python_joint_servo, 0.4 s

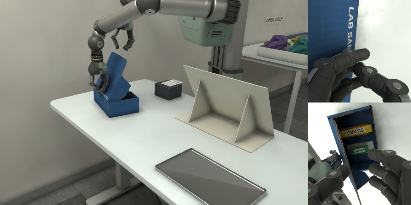R joints 125 24 -111 118 -68 16 4, 480 -70 1063, 16 4 -99, -99 1 -16, 26, tips 0 -23 145, 23 21 147, 0 21 147, -23 21 147. L joints 99 -4 -129 61 -58 26 -12, 621 12 869, 0 0 -100, 99 16 0, 0, tips 0 -1 142, 23 4 143, 0 -11 149, -23 2 143. Torso joints 744. Base. Camera 822 1363 1361, -32 -87 -38, -94 34 2
right.servo_j([2.187, 0.413, -1.941, 2.055, -1.181, 0.284, 0.062])
right.gripper.move(0.026)
right.move_thumb(0.000, -0.023, 0.145)
right.move_index(0.023, 0.021, 0.147)
right.move_middle(0.000, 0.021, 0.147)
right.move_ring(-0.023, 0.021, 0.147)
left.servo_j([1.725, -0.062, -2.243, 1.066, -1.020, 0.450, -0.209])
left.gripper.move(0.000)
left.move_thumb(0.000, -0.001, 0.142)
left.move_index(0.023, 0.004, 0.143)
left.move_middle(0.000, -0.011, 0.149)
left.move_ring(-0.023, 0.002, 0.143)
torso.move(0.744)
base.move(0.000, 0.000, 0.000)

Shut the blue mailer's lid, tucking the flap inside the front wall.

right.servo_j([2.149, 0.307, -1.951, 1.956, -1.169, 0.295, -0.065])
right.move_index(0.023, 0.021, 0.146)
left.servo_j([1.725, -0.062, -2.242, 1.067, -1.020, 0.449, -0.208])
left.move_thumb(0.000, -0.009, 0.136)
left.move_middle(0.000, 0.004, 0.142)
